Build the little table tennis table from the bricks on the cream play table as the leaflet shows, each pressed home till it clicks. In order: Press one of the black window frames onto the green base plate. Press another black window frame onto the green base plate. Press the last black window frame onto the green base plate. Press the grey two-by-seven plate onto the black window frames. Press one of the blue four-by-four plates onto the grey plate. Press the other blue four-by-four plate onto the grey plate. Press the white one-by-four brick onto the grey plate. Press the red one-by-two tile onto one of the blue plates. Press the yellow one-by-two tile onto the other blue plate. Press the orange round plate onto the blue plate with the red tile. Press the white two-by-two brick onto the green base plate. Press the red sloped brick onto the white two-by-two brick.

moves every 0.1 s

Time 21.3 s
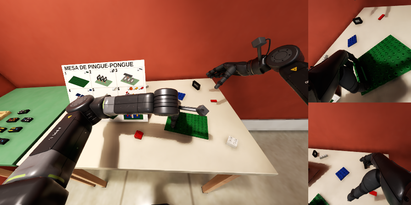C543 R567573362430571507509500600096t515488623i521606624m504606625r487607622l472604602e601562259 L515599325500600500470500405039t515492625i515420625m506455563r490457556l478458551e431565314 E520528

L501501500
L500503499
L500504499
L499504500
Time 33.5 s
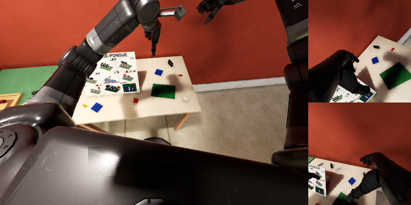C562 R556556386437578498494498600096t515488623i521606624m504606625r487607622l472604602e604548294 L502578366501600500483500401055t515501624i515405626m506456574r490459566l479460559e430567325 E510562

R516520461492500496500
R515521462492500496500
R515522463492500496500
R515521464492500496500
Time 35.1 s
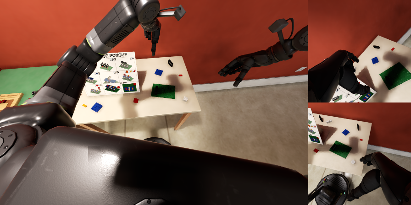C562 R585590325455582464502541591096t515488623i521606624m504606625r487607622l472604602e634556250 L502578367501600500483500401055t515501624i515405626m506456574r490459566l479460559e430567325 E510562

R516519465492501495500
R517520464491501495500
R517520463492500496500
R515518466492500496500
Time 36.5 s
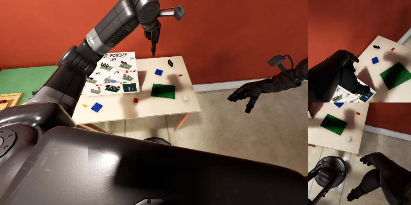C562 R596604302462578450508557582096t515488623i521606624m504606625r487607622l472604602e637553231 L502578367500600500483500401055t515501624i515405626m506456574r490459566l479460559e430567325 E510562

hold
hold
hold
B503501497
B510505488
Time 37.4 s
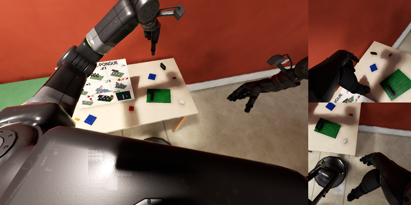C562 R596604303462578450508557582096t515488623i521606624m504606625r487607622l472604602e638554233 L501578368500600500483500401055t515501624i515405626m506456574r490459566l479460559e429567322 E510562

B556523437
B558523434
B558523434
B555522438
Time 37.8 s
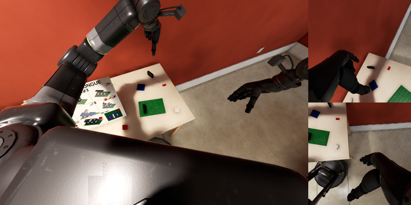C562 R596604302462578450508557582096t515488623i521606624m504606625r487607622l472604602e639553231 L502578367501600499483499401055t515501624i515405626m506456574r490459566l479460559e430567321 E510562

R500499499 B548520445
B541517452
B532513463
B521509476
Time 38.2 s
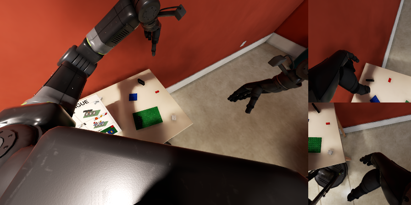C562 R596604301462578450508557582096t515488623i521606624m504606625r487607622l472604602e638553229 L502578366500600499483499401055t515501624i515405626m506456574r490459566l479460559e431566324 E510562

B509504489
hold
hold
hold
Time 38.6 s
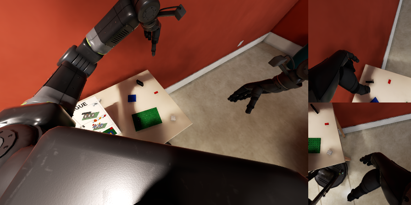C562 R596604301462578450508556582096t515488623i521606624m504606625r487607622l472604602e637553231 L502577366500600500483500401055t515501624i515405626m506456574r490459566l479460559e430567326 E510562

hold
hold
hold
hold
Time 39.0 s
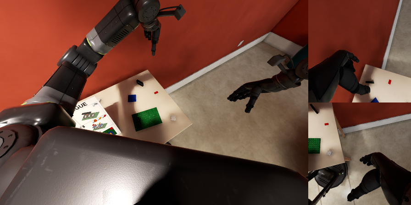C562 R596604302462578450508557582096t515488623i521606624m504606625r487607622l472604602e637553231 L502578367500600499483499401055t515501624i515405626m506456574r490459566l479460559e430567325 E510562

hold
E502500
E517495
E545485
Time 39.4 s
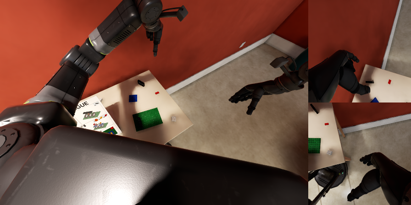C562 R597604300461578451509557582096t515488623i521606624m504606625r487607622l472604602e637553230 L504578367500600499482500402055t515501624i515405626m506456574r490459566l479460559e432567327 E511562

E576474
E597468
E598468
E576475
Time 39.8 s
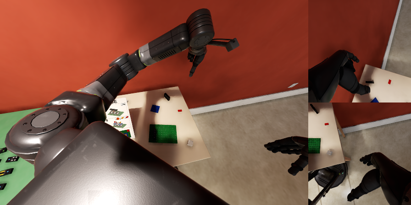C554 R616606255445578470541557572096t515488623i521606624m504606625r487607622l472604602e625556174 L556580353500600499445499417055t515501624i515405626m506456574r490459566l479460559e474569344 E534554

L498499500
hold
hold
hold
hold
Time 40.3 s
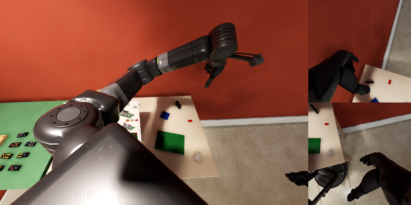C552 R618607242442578476548557567096t515488623i521606624m504606625r487607622l472604602e618557161 L568581346500600499436499423055t515501624i515405626m506456574r490459566l479460559e486570345 E540552

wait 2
Le498495502
Le493483506
Le488473509
Le489470508
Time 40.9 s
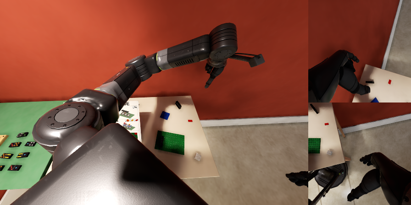C552 R618607242442578476548557567096t515488623i521606624m504606625r487607622l472604602e618557161 L568581346500600499436499423055t515501624i515405626m506456574r490459566l479460559e483564348 E540552

Le488470507
Le491466505
R499499500 Le492467504
Le492473502
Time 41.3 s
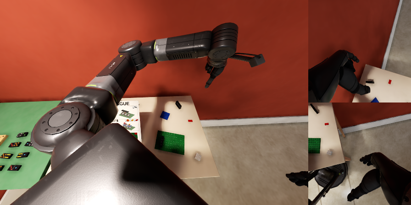C552 R618607242442578476548557567096t515488623i521606624m504606625r487607622l472604602e618557161 L568581345500600500436500423055t515501624i515405626m506456574r490459566l479460559e479551350 E540552

hold
hold
hold
hold
L497505502500497500500
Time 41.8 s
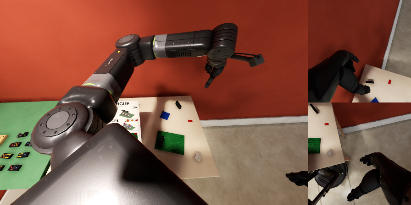C552 R618607242442578476548557567096t515488623i521606624m504606625r487607622l472604602e618557161 L568581346500600499436499423055t515501624i515405626m506456574r490459566l479460559e478548350 E540552

L495512505500494500500
L493521510500490500500e498507501
L492528513500488500500
L491534516500485500500
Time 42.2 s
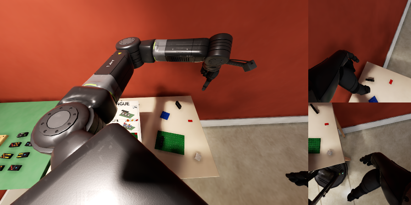C552 R618607242442578476548557567096t515488623i521606624m504606625r487607622l472604602e618557161 L567589349500600499446499416055t515501624i515405626m506456574r490459566l479460559e477551350 E540552

L490537517500483500500
L490538517500482500500
L490538517500482500500
L490538518501483500500e502516498
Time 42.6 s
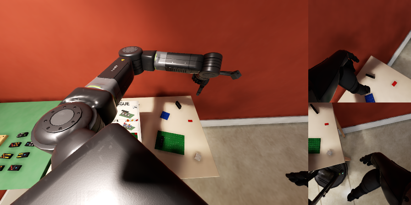C552 R618607242442578476548557567096t515488623i521606624m504606625r487607622l472604602e618557161 L563605356500600499468499405055t515501624i515405626m506456574r490459566l479460559e478559350 E540552

L490537519501483500500e504516497
L490537519500483500500e503516497
L490537518500482500500
L490538517501482500500
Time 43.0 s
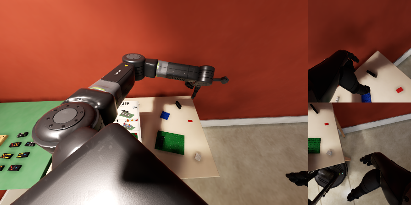C552 R618607242442578476548557567096t515488623i521606624m504606625r487607622l472604602e618557161 L560618362500600499488499401055t515501624i515405626m506456574r490459566l479460559e479565348 E540552

L490538516501483500500
L491535516500484500500
L492531515500486499500
L493524513500489499500
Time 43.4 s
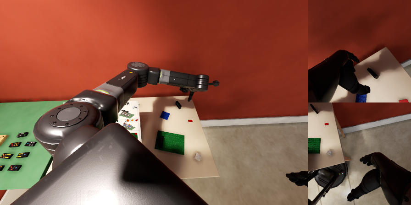C552 R618607242442578476548557567096t515488623i521606624m504606625r487607622l472604602e618557161 L557635370500600499514499401055t515501624i515405626m506456574r490459566l479460559e482573346 E540552

L494518508501492500500
L496509505501495500500e505501498
Le503498500
hold
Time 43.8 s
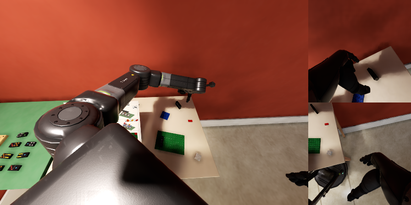C552 R618607242442578476548557567096t515488623i521606624m504606625r487607622l472604602e618557160 L555640372500600500522500402055t515501624i515405626m506456574r490459566l479460559e483575345 E540552

hold
hold
hold
L498503501500499500500
L496508503500497500500
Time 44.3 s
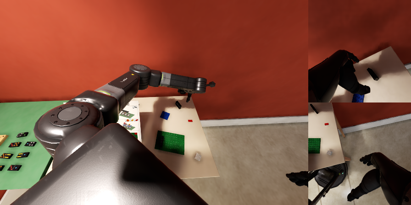C552 R618607242442578476548557567096t515488623i521606624m504606625r487607622l472604602e618557161 L555640372500600500522500403055t515501624i515405626m506456574r490459566l479460559e483575345 E540552

L495515504500495500500
L494518506500494500500
L493522508500493500500
L492524510500492500500
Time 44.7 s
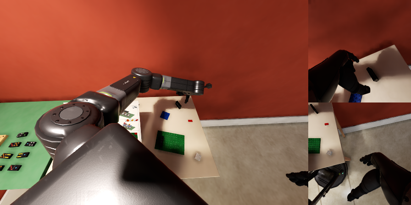C552 R618607242442578476548557567096t515488623i521606624m504606625r487607622l472604602e618557161 L554647375500600500530500405055t515501624i515405626m506456574r490459566l479460559e485579343 E540552

L492527509500491500500
L492527508500491499500
L493526506500494499500
L496523503
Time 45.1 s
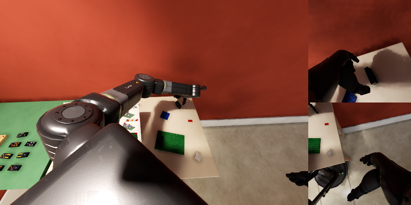C552 R618607242442578476548557567096t515488623i521606624m504606625r487607622l472604602e618557161 L551657378500600499540499408055t515501624i515405626m506456574r490459566l479460559e488584339 E540552

L497519501501499500500
L499514500
L499507500
hold
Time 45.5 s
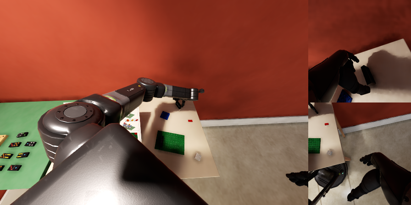C552 R618607242442578476548557567096t515488623i521606624m504606625r487607622l472604602e618557161 L551665378500600500541500409055t515501624i515405626m506456574r490459566l479460559e490587337 E540552

hold
hold
L499501500
L500503499
L501505499
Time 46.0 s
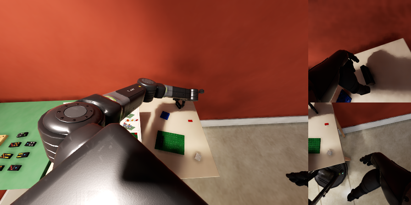C552 R618607242442578476548557567096t515488623i521606624m504606625r487607622l472604602e618557161 L551666378500600500541500409055t515501624i515405626m506456574r490459566l479460559e490588337 E540552

L500505499e505499498
L500505500
L499504500
L499505500
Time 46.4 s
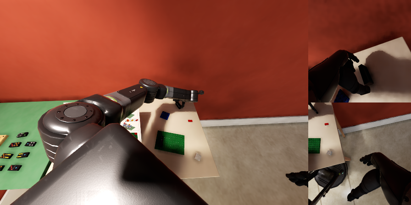C552 R618607242442578476548557567096t515488623i521606624m504606625r487607622l472604602e618557161 L551668378500600500541500409055t515501624i515405626m506456574r490459566l479460559e491588336 E540552

L499505500
L499505500
L499505499
L499506499
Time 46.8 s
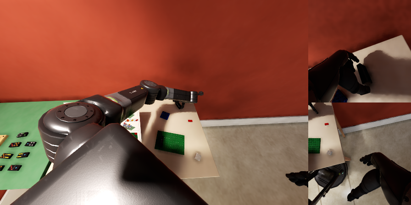C552 R618607242442578476548557567096t515488623i521606624m504606625r487607622l472604602e618557161 L552671378500600500541500409055t515501624i515405626m506456574r490459566l479460559e492589335 E540552

L498506500
L498505500
L499504500
L499503500
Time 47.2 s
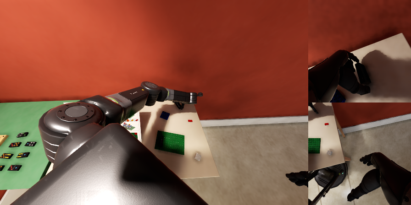C552 R618607242442578476548557567096t515488623i521606624m504606625r487607622l472604602e618557161 L551673378500600500541500409055t515501624i515405626m506456574r490459566l479460559e493591333 E540552

L499502500
hold
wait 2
Lt500495500i501503500
hold
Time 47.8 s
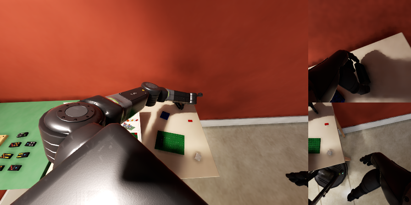C552 R618607242442578476548557567096t515488623i521606624m504606625r487607622l472604602e618557161 L551674378500600500541500409051t515498624i515407626m506456574r490459566l479460559e494591333 E540552

Lt499495500i500503500
Lt500495500i500504500
Lt500495500
Lt500496500i500504500
Lt500496500i500504500
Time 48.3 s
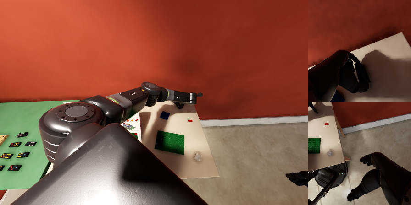C552 R618607242442578476548557567096t515488623i521606624m504606625r487607622l472604602e618557161 L551674378500600500541500409043t515492624i515412626m506456574r490459566l479460559e494591333 E540552

Lt500496500i500504500
Lt500496500i500504500
Lt500492500i500508500m500500499r500500499
Lt501479498i501521498m500500497r500500497l500500498
Lt502467493i503532494
Li503532494m500500497r500500497l500500497
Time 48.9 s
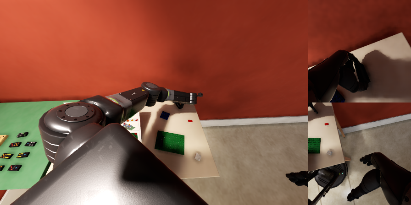C552 R618607242442578476548557567096t515488623i521606624m504606625r487607622l472604602e618557161 L551674378500600500541500409037t515488625i515416626m506456572r490459564l479460557e494591333 E540552

Lt502466492i503534493m500500497r500500497
Lm500500497l501499498
Li504534493m500500497r500500497l501499498
hold
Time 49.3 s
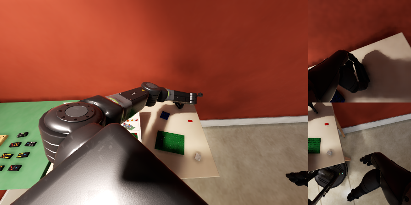C552 R618607242442578476548557567096t515488623i521606624m504606625r487607622l472604602e618557161 L551674378500600500541500409037t515488624i514416625m506456568r490459561l479460555e494591333 E540552

Lm500500497r500500497l500500498
L499495500
L499490500m500500497r500499498l500500498
L499483500
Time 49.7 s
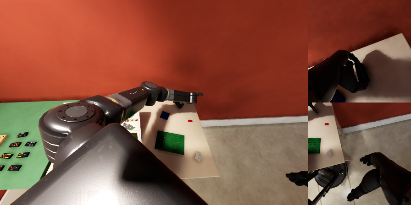C552 R618607242442578476548557567096t515488623i521606624m504606625r487607622l472604602e618557161 L551672378500600500541500409036t514488624i516416626m506456565r491459558l479460552e493590334 E540552

L499478500
L498473501t504467493m500499499r499499499l500499499
L498472501
L498473501
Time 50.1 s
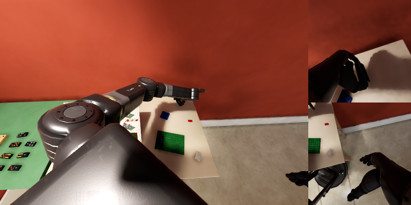C552 R618607242442578476548557567096t515488623i521606624m504606625r487607622l472604602e618557161 L551664378501600500541500409037t515488624i516416626m506456563r490458557l479459551e489586338 E540552

L499475500e495486509
L499479500
L500483500
L499491499
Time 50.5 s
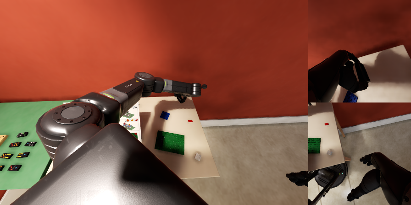C552 R618607242442578476548557567096t515488623i521606624m504606625r487607622l472604602e618557161 L551654379501600500541500409037t515488625i516416626m506455563r490458556l478458551e488582341 E540552

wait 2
L499499500
hold
L500499499
L502499494500501500500
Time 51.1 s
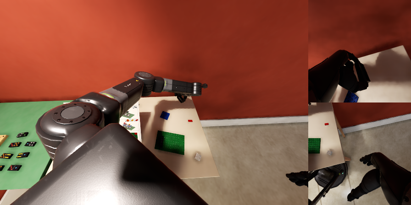C552 R618607242442578476548557567096t515488623i521606624m504606625r487607622l472604602e618557161 L552653378500600500541500409037t515488625i516416626m506455563r490458556l478458551e488581341 E540552

L508498484500504500500
L515498470500507500500e507496498
L519498457500509500500e511494498
L519499445500512500500e512493498
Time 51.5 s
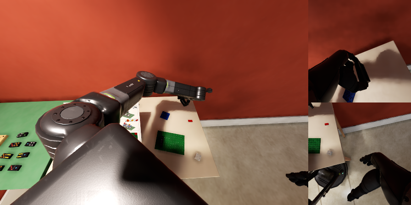C552 R618607242442578476548557567096t515488623i521606624m504606625r487607622l472604602e618557160 L557653368500600500534500406037t515488625i516416626m506455563r490458556l478458551e490581340 E540552

L516501436499514500500e512494497
L509501430499515500500e512493497
L501502426500515500500e514493496
L491504425500515500500e512493497
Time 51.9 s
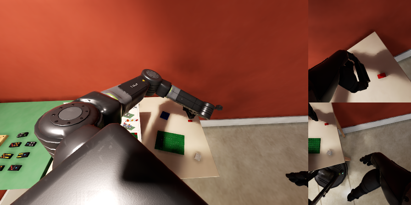C552 R618607242442578476548557567096t515488623i521606624m504606625r487607622l472604602e618557161 L561654340500600500514500401037t515488625i516416626m506455563r490458556l478458551e495578339 E540552

L482504428499515500500e512492497
L473503433499515500500e511492497
L468502440499514500500e510493497
L464502449500512500500e510495496
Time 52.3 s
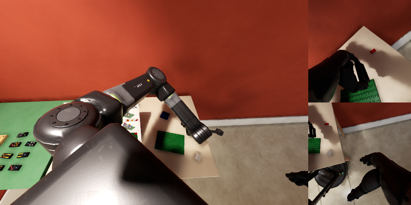C552 R618607242442578476548557567096t515488623i521606624m504606625r487607622l472604602e618557161 L552656313501600500493500400037t515488625i516416626m506455563r490458556l478458551e499575338 E540552

L464500458500510500500e509496496
L467499467499508501500e508497496
L473498476499506501500e507496497
L480498485500505500500e505497498
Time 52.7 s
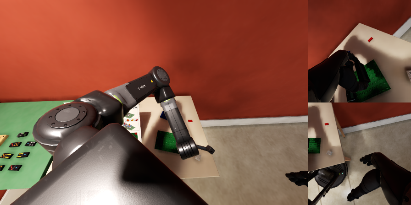C552 R618607242442578476548557567096t515488623i521606624m504606625r487607622l472604602e618557161 L540656300500600500482500402037t515488625i516416626m506455563r490458556l478458551e502574337 E540552

L488498492500503500500e503498499
hold
hold
hold
hold
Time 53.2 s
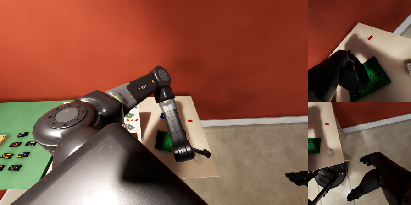C552 R618607242442578476548557567096t515488623i521606624m504606625r487607622l472604602e618557161 L536655297500600500479500402037t515488625i516416626m506455563r490458556l478458551e503573337 E540552

hold
L498500500
L498500501
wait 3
L499503500
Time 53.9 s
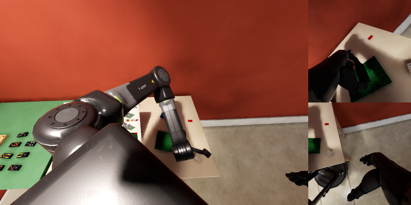C552 R618607242442578476548557567096t515488623i521606624m504606625r487607622l472604602e618557161 L536656297500600500479500402037t515488625i516416626m506455563r490458556l478458551e503573337 E540552

L499507500e495512499
L498511500500499500500e490520498
L497514501e487523498
L497517500500499499500e487524496
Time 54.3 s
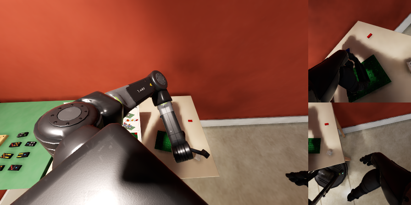C552 R618607242442578476548557567096t515488623i521606624m504606625r487607622l472604602e618557161 L536660297500600500480500402037t515488625i516416626m506455563r490458556l478458551e499580336 E540552

L497520501t504467492r500499499e491521495
L498519500e496516494
L499517500e495516494
L499513499500500500500e492516495
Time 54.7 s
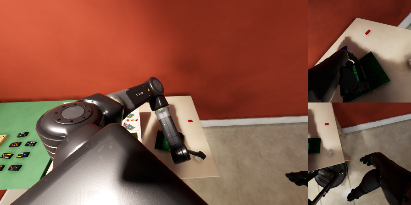C552 R618607242442578476548557567096t515488623i521606624m504606625r487607622l472604602e618557161 L536668297501600500480500402037t517488624i516416626m506455563r490457556l478458551e496587335 E540552

L499509500e492513496
L499504501
hold
hold
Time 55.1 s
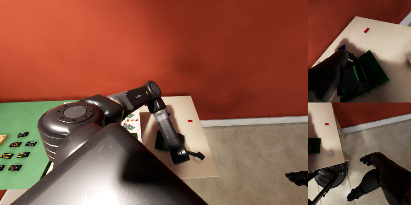C552 R618607242442578476548557567096t515488623i521606624m504606625r487607622l472604602e618557161 L536671298500600500480500402037t517488624i516416626m506455563r490457556l478458551e494590334 E540552

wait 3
L499500500
L498501499
L498501499500501500500
L498501500t501467492
